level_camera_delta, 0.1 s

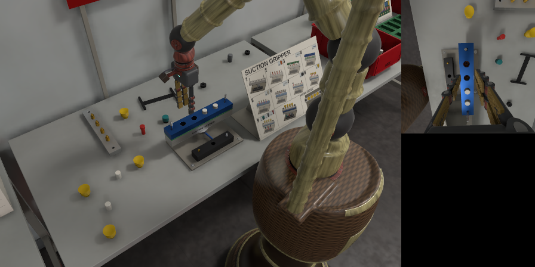R -57 818 920, 1 100 2, -61 -1 79, 39. Base. Camera 1018, -1 72 69, 100 1 0

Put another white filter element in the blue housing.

R450494468499498500500 B500500500
